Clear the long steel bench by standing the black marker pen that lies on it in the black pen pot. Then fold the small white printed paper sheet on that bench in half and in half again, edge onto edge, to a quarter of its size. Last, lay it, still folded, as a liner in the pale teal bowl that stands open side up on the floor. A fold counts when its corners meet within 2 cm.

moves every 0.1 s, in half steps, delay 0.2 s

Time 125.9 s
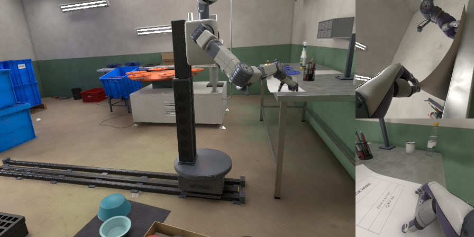C518 R673586623514585551596500474064t516492623i515598626m506544574r490540567l479539560e578546552 L665570690599490486516578561000t516459626i522449626m506455563r490457556l478458551e589546770

L494468470541500488500
Ri499496500 L492470468541500490500
Ri499497500 L492474464543502490500
L490478461543502490500
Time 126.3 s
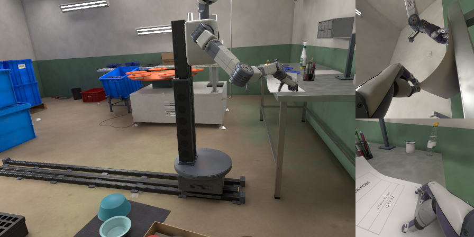C518 R673586623515585551596499473064t516492623i516597626m506544574r490540567l479539560e578546552 L664563683598487483521555580000t515459626i522449626m506455563r490457556l478458551e591539775

L490480459543502488500
Rt498500500 L490480459541500488500
Ri498496501 L492482460543500490500e508490502
Ri498495501 L492484460543500490500
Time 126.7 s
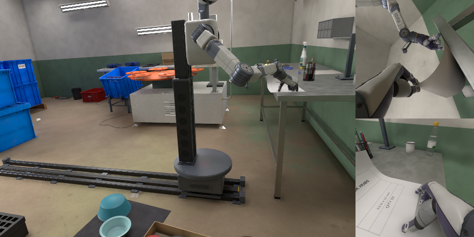C518 R673586623514585551596500473064t516492623i516598625m506544574r490540567l479539560e578546551 L661558676597485479525529593000t515459626i522449626m506455563r490457556l478458551e591535777

L492486460543500490500
L490490457541500490500
L488494455541502490500
L488496455541502488500
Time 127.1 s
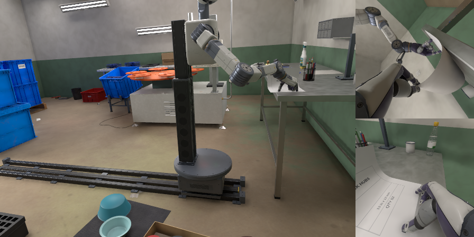C518 R673586623514585551596500473064t516492624i515598626m506544574r490540567l479539560e578546552 L660555667596485475525500597000t515459626i522449626m506455563r490457556l478458551e592535777

L490496455543502488500
L490500455543500488500
L490502455545500488500
L490506457545500490500
